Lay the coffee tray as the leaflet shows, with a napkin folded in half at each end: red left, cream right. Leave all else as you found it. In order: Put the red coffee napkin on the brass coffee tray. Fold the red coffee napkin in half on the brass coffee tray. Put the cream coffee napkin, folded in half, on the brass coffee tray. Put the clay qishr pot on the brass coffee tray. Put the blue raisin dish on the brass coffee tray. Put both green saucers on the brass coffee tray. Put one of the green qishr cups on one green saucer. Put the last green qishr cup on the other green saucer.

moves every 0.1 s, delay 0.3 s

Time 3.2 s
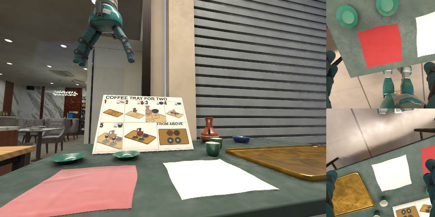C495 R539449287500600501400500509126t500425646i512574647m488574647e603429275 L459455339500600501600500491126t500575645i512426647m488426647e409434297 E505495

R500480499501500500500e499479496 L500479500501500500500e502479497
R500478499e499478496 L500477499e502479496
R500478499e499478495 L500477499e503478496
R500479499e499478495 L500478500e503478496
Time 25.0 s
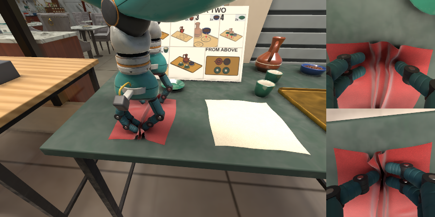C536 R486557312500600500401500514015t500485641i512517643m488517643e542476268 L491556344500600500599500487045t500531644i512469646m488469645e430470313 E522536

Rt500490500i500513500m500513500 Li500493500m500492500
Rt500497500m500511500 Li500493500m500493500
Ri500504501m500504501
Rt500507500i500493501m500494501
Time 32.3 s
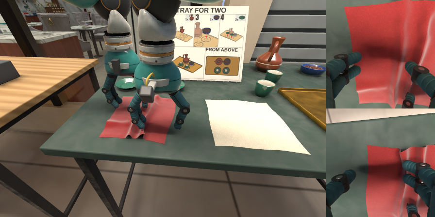C536 R498552311500600500401500514067t500455646i512538647m488540647e554471268 L474552332500600500599500486062t500544646i512466647m488464647e411463310 E522536

R501509500t500512500i500495500m500494500 L499509499t500488500i500504500m500506500
R500507500t500512500i500496500m500494500 L500508500t500498500i500501500m500502500
R500505500t500503499i500497499m500496499 L500505499t500493498i500508498m500509498
Rt500512497i500487497m500487497 L500504499t500496500i500501500m500501500
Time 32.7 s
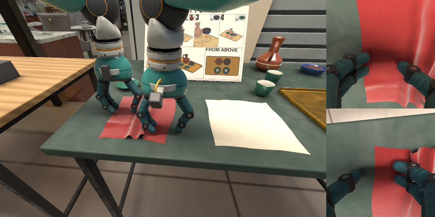C536 R500555311500600499401500514044t500465646i512525647m488526647e557472268 L470555330500600500599500486039t500532646i512476647m488475647e407464308 E522536

R501503500t500503499i500498499m500498499 Lt500494499i500504499m500504499
Rt500512497i500493498m500491498 Lt500487496i500508497m500511497
R502502500500500499500t500500502i500505502m500502501 Lt500481493i500515495m500517495
Rm500502501 Lt500485495i500512497m500515496
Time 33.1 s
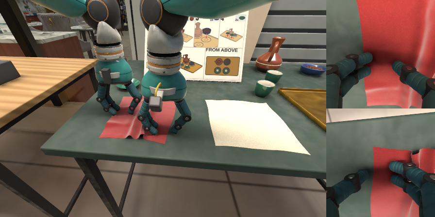C536 R500557311499600500401499514026t500476644i512518645m488520646e557474268 L470556330500600500599500486030t500526645i512480646m488478646e407465308 E522536

Rt500496502m500503502 Lt500508504i500492503m500495502
Ri500505501 Lm500486504
Rt500496501i500506501 Li500486504m500483505
Rm500502501 Lt500508503i500489503m500486504
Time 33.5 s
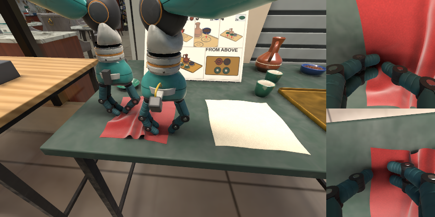C536 R500556311500600500401500513022t500480645i512518646m488521646e557474268 L470557330500600499599500486001t500509640i512492642m488491643e407465308 E522536

Ri500505501 Lt500507502i500490502m500488503
Lt500507502
R501503500 Li500492501m500490502
R502503500 Lt500506501i500493502m500490502
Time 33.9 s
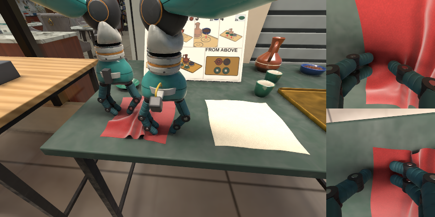C536 R500556311500600500401500513027t500477645i512521646m488522646e557474268 L471556330500600500599500486023t500520645i512481646m488480646e407465308 E522536

R505503500
R507503499 Li500495502
R509504499 Lm500495502
R511504499t500500499m500497500 Li500495502
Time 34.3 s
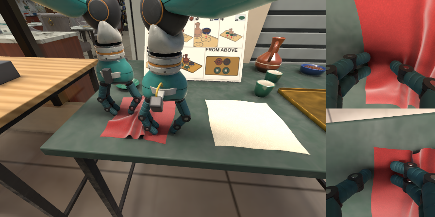C536 R501556311500600500401500513028t500477646i512522646m488523647e557473268 L471556330500600500599500486030t500523646i512477646m488476647e407465308 E522536

R512504499t500501500i500497500 Lm500497501
R512505499i500496500m500491499 Lt500501500i500496501
R512505499i500496499m500488498 Lm500498501
R513505499m500485498 Lt500499500
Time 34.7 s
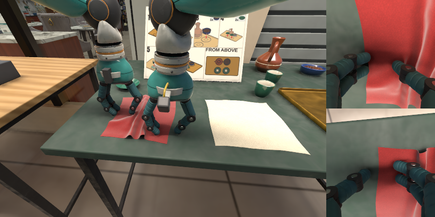C536 R504556310499600501401499513035t500476645i512526647m488531648e560473268 L471556330500600500599500486033t500526646i512477647m488475647e407465308 E522536

R512504499m500483497e505497500 Lm500499501
R510504499t500502500i500499500m500491498e503497500 Lt500498500e501498500
R507504499t500506498i500496499m500494498 Lt500498500m500500501
Rt500507498i500493499m500496499 Lt500497500m500501500
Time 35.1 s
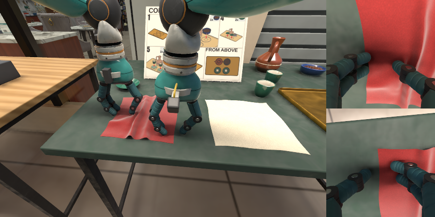C536 R507556310498600501401498513032t500477646i512522647m488530648e564473267 L471556330500600500599500486033t500526646i512477647m488475647e407465308 E522536

Rt500496500i500499500m500498500 Li500497501
R503503500 Lt500497500m500502500
Rt500494501
R502501500 L499502500t500497499i500498501m500503500
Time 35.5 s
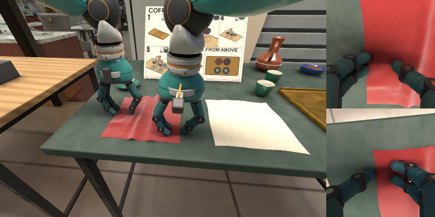C536 R509556310499600500401499513022t500483644i512523646m488522646e565472267 L471556330500600500599500486032t500525646i512477647m488475647e408464309 E522536

R502498500i500497500 L498499500t500497499
R500494500 L499494502t500497499m500504499
R497488500500500499500 L502488505t500500499i500499501
R490487500i500500501 L507487512t500501500i500502499m500501499
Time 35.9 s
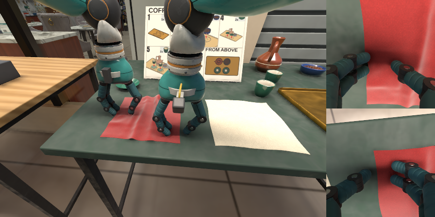C536 R509556310500600500401500513029t500477645i512524647m488522646e565472267 L470556330500600500599500486030t500523646i512477647m488476647e408464308 E522536

R482492502i500501500 L513492520
R477496503 L518496526m500499500
R473498503 L521498527
R470499503 L523498522i500501500
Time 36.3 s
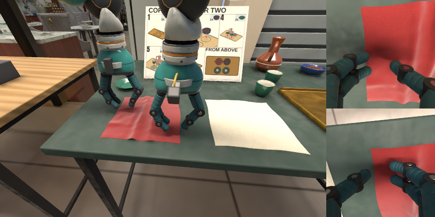C536 R506551310501600500401501513027t500477645i512521647m488522646e564469267 L472551334500600500599500486028t500522645i512476647m488479646e408462309 E522536

R469500503 L523500512
R473500502e471501501 L520500505
R481500501500501500500 L515501501
R490501501 L509500500
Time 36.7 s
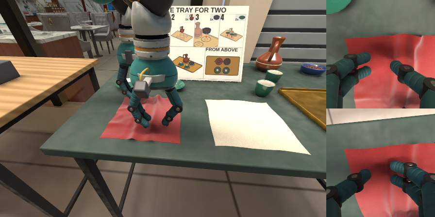C536 R494550311501600499401501514028t500477645i512522647m488522646e553470269 L482550344500600499599500486028t500523645i512478647m488478646e419464312 E522536

R496502500500500500500 L503501500
hold
hold
hold
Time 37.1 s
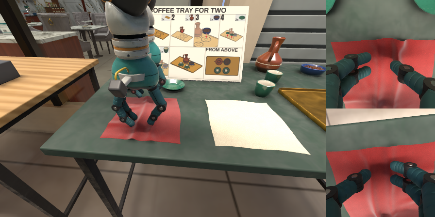C536 R487550312501600499401501514028t500477645i512522647m488522646e543471269 L487550344500600499599500486028t500523645i512478647m488478646e425466313 E522536

hold
R500503500 L502503499500499500500
R501505500500499500500 L504506499
R501508500500498501500 L505509499501498500500
R501509501501498501500 L506510499
R501509501501498500500 L505511499500498500500
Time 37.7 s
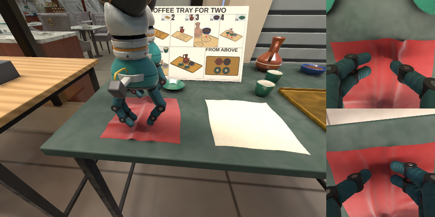C536 R487551312501600500401501514028t500477645i512522647m488522646e543471268 L488551344500600500599500487028t500523645i512478647m488478646e425466313 E522536

R500508500500498500500 L503509499
R500507500 L501507499
R499506500 L500505500
R499504500 L500504500
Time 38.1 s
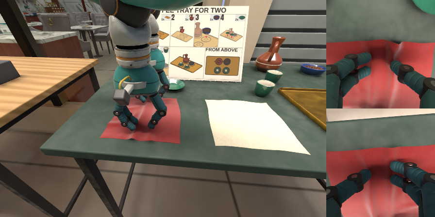C536 R487554312500600500401500511028t500477645i512522647m488522646e543474268 L490555344500600500599500489028t500523645i512478647m488478646e428468313 E522536

R500503499 L500504500
Rm500501501
R500503500t500500501
Ri500501501
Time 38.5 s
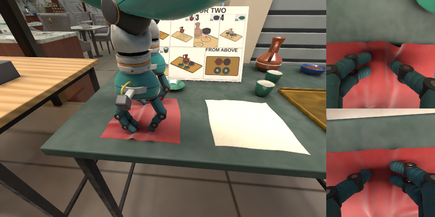C536 R487556312500600500401500510027t500477645i512521646m488521646e543475268 L491556344500600501599500490028t500523645i512478647m488478646e429470313 E522536

Rm500502501
Rt500502501i500498501m500499501 Lt500498500i500502500m500502500
Rt500507498i500496499m500495499 Lt500494498i500505499m500505499
Rt500513495i500490497m500490497 Lt500486495i500511497m500510497
Rt500516494i500488496m500488496 Lt500481492i500515495m500515495
Rt500509497i500492498m500492498 Lt500486495m500513496
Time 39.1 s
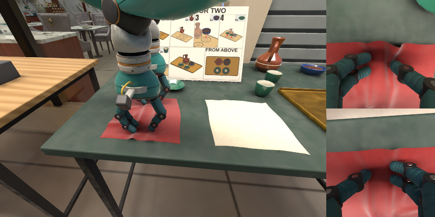C536 R487556313500600500401500510027t500477646i512521647m488521647e543475268 L491556344500600501599500490027t500522645i512478646m488478646e429470313 E522536

R502502500500500500500i500495499m500495499 Lt500491497i500512497m500510497
Rt500501501i500497500m500496500 L501501500t500497500i500506499m500505499
Rt500499502i500500501m500498501 Lt500501502i500502501m500501501
R501501500t500497502m500500501 Lt500504504i500499502m500498503
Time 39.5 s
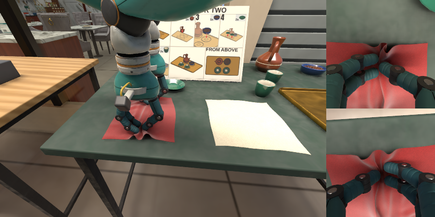C536 R487557312500600500401500510004t500491641i512512644m488513644e543475268 L491557344500600500599500490000t500505639i512490642m488491642e429470313 E522536

Rt500498501m500499501 Lt500505504i500498502m500497503
Rt500498501i500501501m500500501 Lt500505503i500497502m500497502
Rt500500501i500500501m500499501 Lt500502502i500499502m500498502
Rt500506498i500495499m500494499 Lt500500501i500499501m500499501
Rt500513494i500490496m500489496 Lt500498500i500501501m500500501
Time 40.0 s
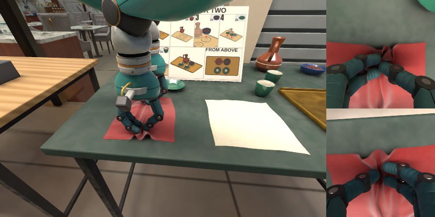C536 R487557312500600500401500510004t500490643i512511644m488511645e543475268 L491557344500600500599500490000t500507642i512492644m488493644e429470313 E522536

Rt500521489i500483493m500482492 Lt500492497i500506498m500505498
Rt500516491 Lt500490496i500507498m500507498
Rt500509496i500492497m500490496 Lt500492497m500506498
Rt500511494i500491496m500489495 Lt500492496i500508497m500507498
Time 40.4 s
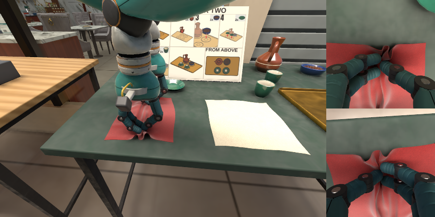C536 R487557312500600500401500510000t500497640i512506643m488506644e543475268 L491557344500600500599500490000t500507643i512493644m488493644e429470313 E522536

Rt500517490i500487494m500485493 Lt500485491i500515493m500514494
Rt500518489i500486493m500483492 Lt500481488i500518491m500517491
Rt500519488i500485492m500483491 Lt500481487i500518491m500517491
Rm500482491 Lt500480487m500517491
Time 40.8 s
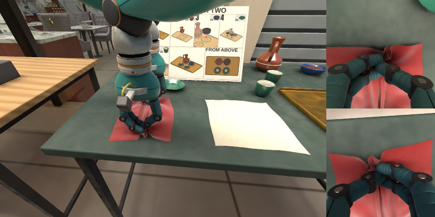C536 R487557312500600500401500510000t500499640i512502642m488504643e543475268 L490557344500600501599500490000t500501641i512496644m488496644e429470313 E522536

Rt500519487i500485492
hold
Ri500484492 Li500518490
Rm500482490 Lm500518490
Rt500520487 Lt500480486
R500501500 L501501500
R500499499 L501499501
R500497499i500484491 L501497500
R500494500m500483490 L501494500
R500493500t500520487 L501492501
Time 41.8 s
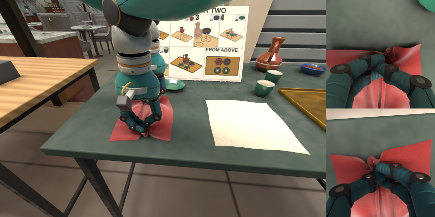C536 R487557312500600500401500510000t500499641i512501643m488502644e543475268 L490557344500600500599500490000t500500641i512498644m488498644e429470313 E522536

R499492500i500484491m500484491 L500492500
R500491499 L500491500
R501488499 L500488500
R500486499m500483490 L500486500
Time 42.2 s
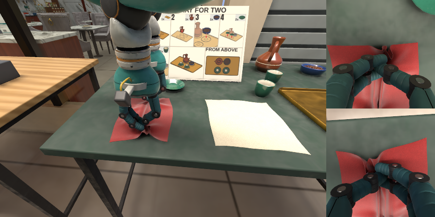C536 R487554312500600500401500510000t500502640i512500643m488501643e544474268 L491554344500600500599500490000t500499641i512501642m488499643e428468313 E522536

R499484499 L501484500
R500483499e502487501 L500483500
R501483499e503486501 L499483500
R501483500 L500483501
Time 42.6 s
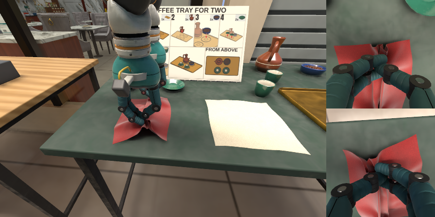C536 R487549312500600500401500510000t500502641i512500643m488501643e545471269 L491549344500600501599500490000t500499641i512501642m488499643e427466313 E522536

R501484500 L500484500
R500483500 L500484500
R499484500 L500485500e499489499
R500489500 L499489500
